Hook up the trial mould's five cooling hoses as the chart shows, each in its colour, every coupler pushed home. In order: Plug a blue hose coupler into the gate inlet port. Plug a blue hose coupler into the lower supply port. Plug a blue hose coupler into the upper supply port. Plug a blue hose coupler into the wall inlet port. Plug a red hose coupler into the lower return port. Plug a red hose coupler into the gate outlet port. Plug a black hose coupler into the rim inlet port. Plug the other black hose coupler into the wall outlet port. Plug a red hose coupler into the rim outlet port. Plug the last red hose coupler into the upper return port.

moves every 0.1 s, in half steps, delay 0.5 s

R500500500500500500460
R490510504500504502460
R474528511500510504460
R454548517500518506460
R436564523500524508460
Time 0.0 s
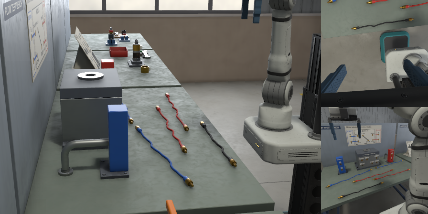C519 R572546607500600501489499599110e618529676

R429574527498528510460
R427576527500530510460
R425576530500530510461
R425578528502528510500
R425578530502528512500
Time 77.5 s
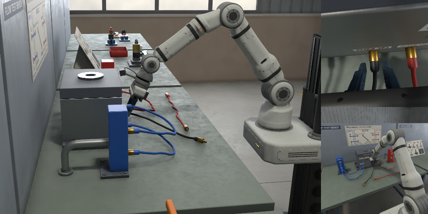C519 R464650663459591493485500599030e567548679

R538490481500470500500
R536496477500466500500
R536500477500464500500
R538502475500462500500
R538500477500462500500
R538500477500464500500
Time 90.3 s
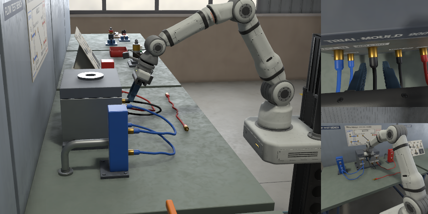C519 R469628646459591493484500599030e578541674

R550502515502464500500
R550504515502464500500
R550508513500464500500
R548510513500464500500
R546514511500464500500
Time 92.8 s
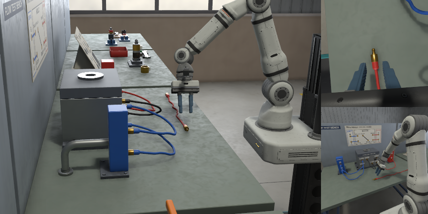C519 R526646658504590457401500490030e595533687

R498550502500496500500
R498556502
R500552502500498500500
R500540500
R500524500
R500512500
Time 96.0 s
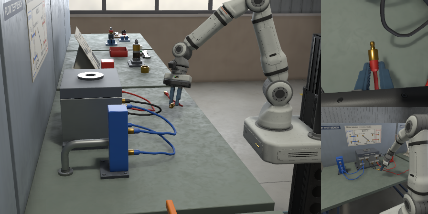C519 R512642675484591461408501539015e596533691

R448486507500536500500
R450486507500536500500
R450486507500536500500
R450486507500538502500
R450486509500538502500
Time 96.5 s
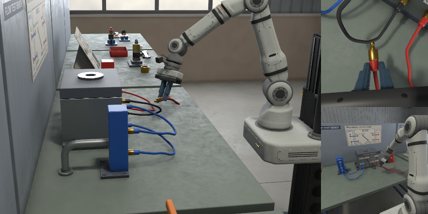C519 R499638678472591469426500568015e594533690

R450484509500536500500
R452484507500536500500
R454486507500536500500
R464488507500528500500
R474494505500520500500
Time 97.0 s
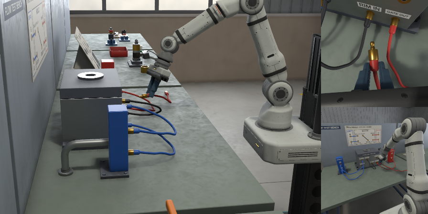C519 R486635680463591481453500588015e589535689

R486496502
R496498500500504500500
hold
hold
R484498498
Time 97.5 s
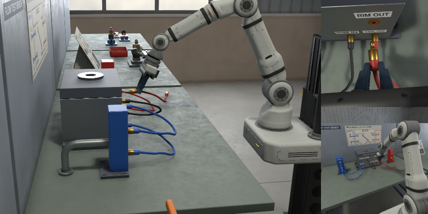C519 R474631682460591492481500598015e583538687

R470496497
R466498495
R472498495
R480498496
R486498498
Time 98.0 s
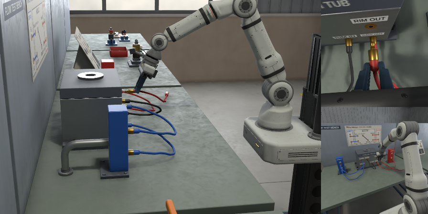C519 R473631682459591494484500599015e582538687

R492502500
R494504500
R492502500
R486500498
R480500498
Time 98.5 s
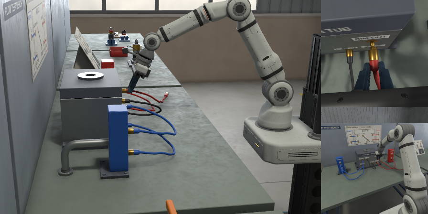C519 R465631681460591494484500599015e576541687

R472500497
R470500497
R466500497
R472500497
R480500498
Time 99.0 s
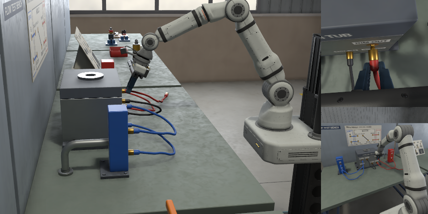C519 R463631680460591494484500599015e574542686

R490500500
R500500502
R504500504
hold
hold
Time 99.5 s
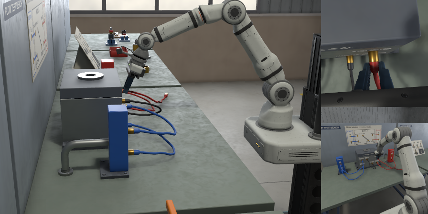C519 R461631680462592494484500599015e570545686

R504498502500500500515
hold
hold
hold
R502498502
R512484504500502500500
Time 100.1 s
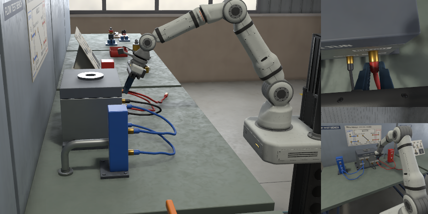C519 R461631680459591493484500599015e572544686

R524470510500504500500
R531476527500514500500
R531492547500526500500
R527508557500532500500
R527512561500536500500
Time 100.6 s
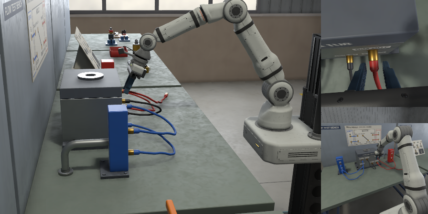C519 R461631680459591493484500599030e572543686

R525514564500538500500
R527514563500538500500
R527514563500536500500
R527514563500536500500
R527514563500538500500
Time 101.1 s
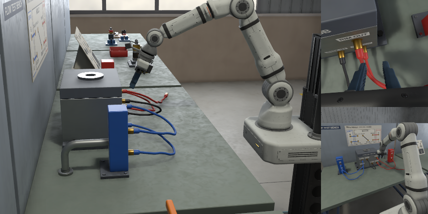C519 R469627689458591500500500600030e580539688

R527514563500538500500
R527514563502536500500
R529514563502536500500
R529514561500538500500
R529512563500538500500
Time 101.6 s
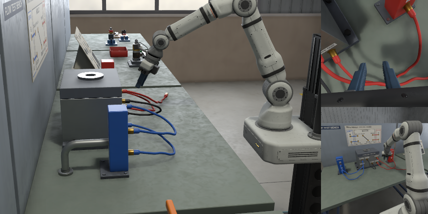C519 R476631706461591514534501594030e583538691

R529514563500536498500
R529514561500536500500
R529514561502538500500
R529514561502538500500
R529514561500536500500
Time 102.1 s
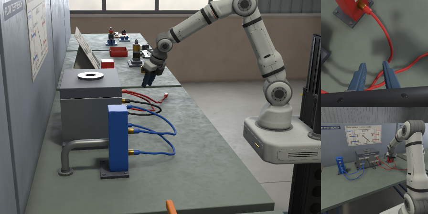C519 R484635723467591527564501577030e584537694

R531514561500536500500
R531514561500538500500
R529514561502538500500
R529514561502536500500
R531514559500536500500
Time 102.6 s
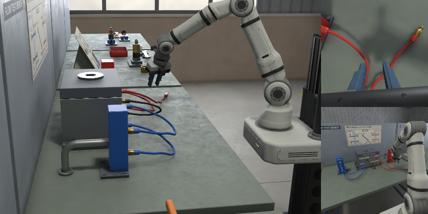C519 R492639739478591536586500550030e582538699

R531514559500536500500
R529514557500536498500
R521510546500528500500
R517508532500520500500
R510502516502510500500
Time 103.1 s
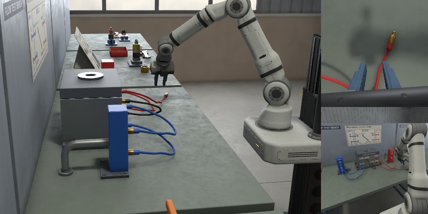C519 R500643756492591542598500518030e580541704

hold
hold
hold
hold
R500516498500504500500
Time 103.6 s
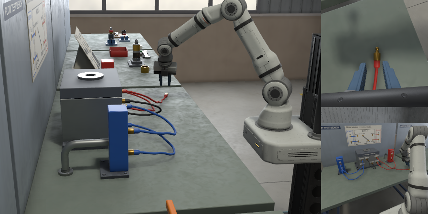C519 R507646769504591542600500490030e577544711

R500536494500508500500
R500552492500510500500
R500556494500508500500
R500550496500506500500
R500540498
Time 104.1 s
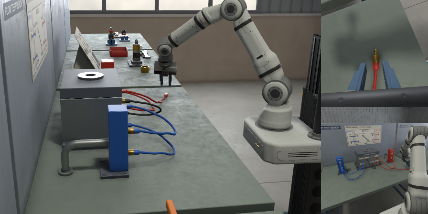C519 R507646769504590543599500489030e576544711

R500526498
R500514500
hold
hold
R502500500500500500470
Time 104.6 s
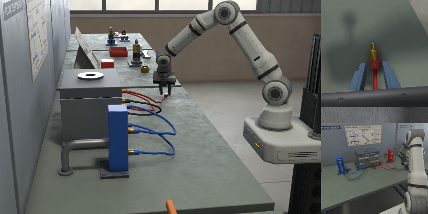C519 R507659768508590542598500482030e570548713

hold
hold
hold
hold
hold
hold
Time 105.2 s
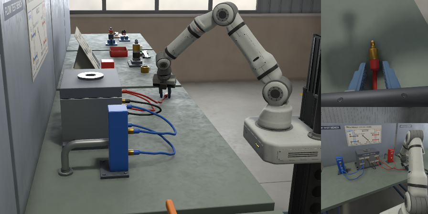C519 R507662768508590542598500482030e569550713

hold
R494476498
R488454494500496500500
R480448490500484500500
R472456489500472500500
R468470487500466500500
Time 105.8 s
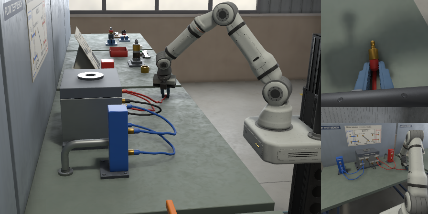C519 R507662768508590542598500482015e569550713

R470478487500462500500
R470484487500462500500
R470484487500462500500
R470482485500462500500
R470482485500462500500
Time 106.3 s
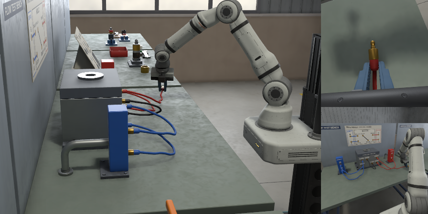C519 R502652766502590543600500496015e572547711

R470484487500462500500
R472486487500462500500
R472484485500462502500
R472482485500462502500
R472482485500462500500
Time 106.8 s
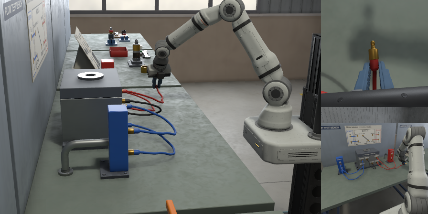C519 R494647762487591541595500531015e574545709

R470484485500462500500
R470484485500462500500
R472484485500462500500
R472484483500460500500
R472482483500460500500
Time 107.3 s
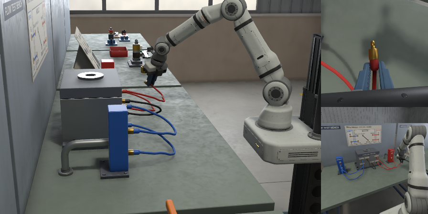C519 R486643758473590534578500562015e576543708

R474484483500462500500
R474484483500462500500
R474484483500462500500
R472484485500462500500
R472484485500462500500
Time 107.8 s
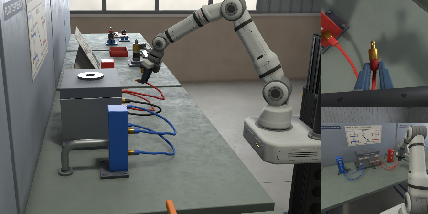C519 R478639754464591522551500586015e576544709

R474484483500462500500
R476484482500462500500
R476486484500462500500
R480488486500470500500
R488490490500478500500
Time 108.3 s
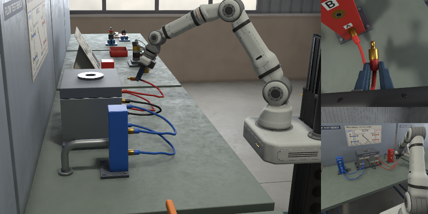C519 R470635749459591508519500598015e574545710

R494494494
hold
hold
hold
R486496496
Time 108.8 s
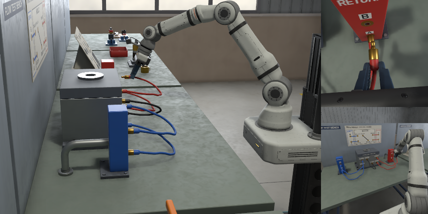C519 R464631745458591495487500599015e570548712

R470494493
R464498493
R470500495
R480498496
R488498498
R492502500
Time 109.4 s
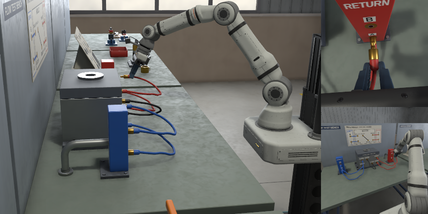C519 R463631745458591494485500599015e569550713

R494504498
R492502498
R488498498
R480498496
R472498495
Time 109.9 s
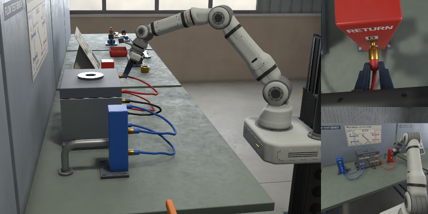C519 R456630743459591494485500599015e564553713

R470498495
R464500493
R470502493
R480500494
R490500496
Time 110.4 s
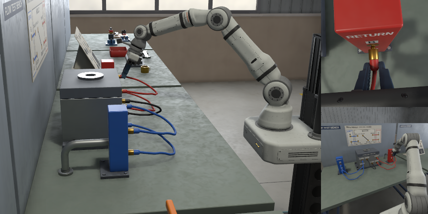C519 R453631743459591494485500599015e562555713

R502500498
R504500500
hold
hold
R504498500500498500515
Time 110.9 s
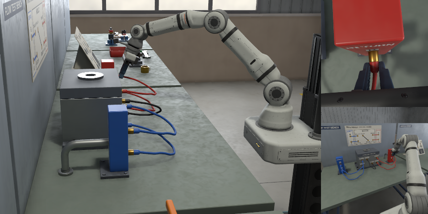C519 R451631743461592494485500599015e559558713

hold
hold
hold
hold
hold
R506492500
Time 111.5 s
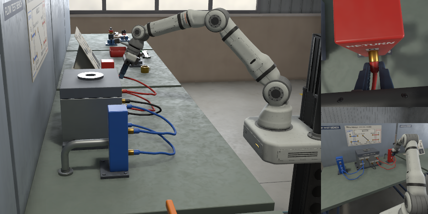C519 R451631743458591494485500599015e560556713

R516476502
R532462505500500500530
R550454509
R564450511
R574444512
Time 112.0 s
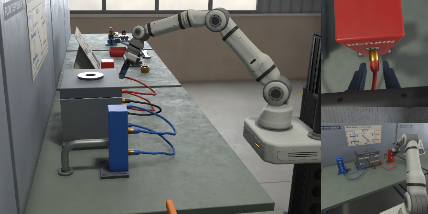C519 R452631743458591494484500599030e561556713

R580442514
R582442514500500500500
R580444512
R578446512
R568452513
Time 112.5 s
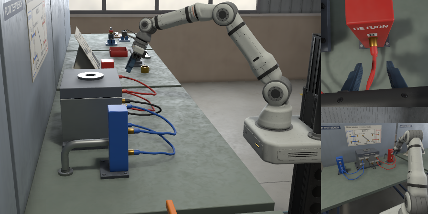C519 R462621744458591494484500599050e570548712

R552464509
R532478505
hold
hold
hold
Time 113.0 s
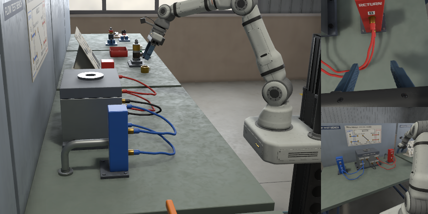C519 R483606748458590494484499599060e589537708

hold
hold
hold
hold
hold
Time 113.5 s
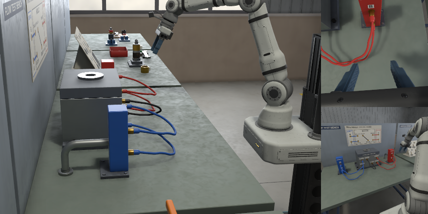C519 R490601749458591494484500599060e595534706

hold
hold
hold
hold
hold
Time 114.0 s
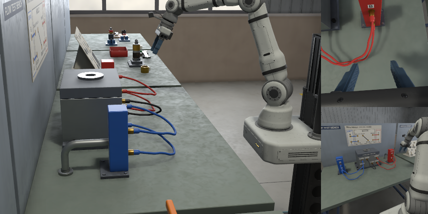C519 R490601749458591494484500599060e595535706

hold
hold
hold
hold
hold
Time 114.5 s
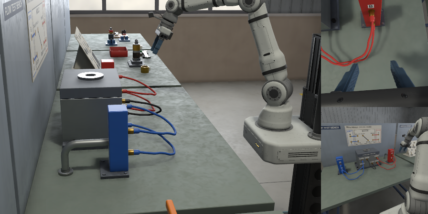C519 R490601749458591494484500599060e595535706

done
